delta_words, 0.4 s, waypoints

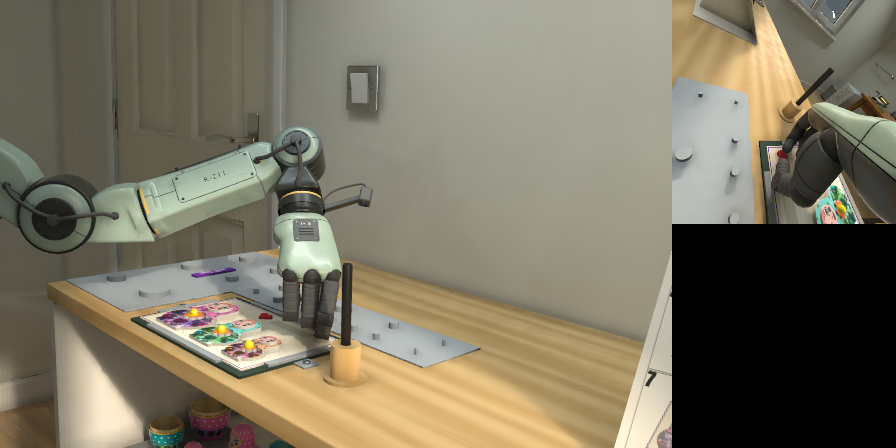R -16 326 952, 1 100 0, 11 0 -99, 4, tips 22 38 128, 24 70 130, 8 52 82, -13 49 73. Camera 1140, 0 18 98, 100 -3 0

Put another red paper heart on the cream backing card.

R down 2 tipaway 0 close 3t500502499i500497499m500500500r500500501
